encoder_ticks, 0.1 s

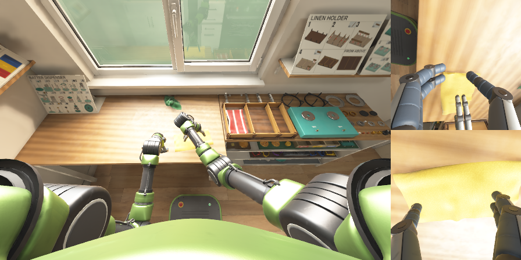R joints -33 26 65 -38 -104 -75, 554 6 829, 0 0 -100, -22 98 0, 126, tips 0 -75 145, 12 74 147, -12 74 147. L joints -3 -16 119 -8 -53 -160, 471 203 867, 20 -9 -98, 96 23 17, 38, tips 0 28 145, 12 -27 147, -12 -27 146. Torso joints 660. Base. Head 0 58. Camera 102 1 1651, 53 0 -85, 0 -100 0
1674,2346,2792,1612,868,1196,126,0,-75,145,12,74,147,-12,74,147,2015,1870,3403,1956,1440,230,38,0,28,145,12,-27,147,-12,-27,146,660,0,0,2048,2047,2708

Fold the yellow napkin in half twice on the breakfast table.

1674,2347,2785,1613,872,1200,126,0,-74,146,12,74,147,-12,74,146,2015,1870,3403,1956,1440,230,38,0,29,145,12,-27,146,-12,-27,146,660,0,0,2048,2047,2708
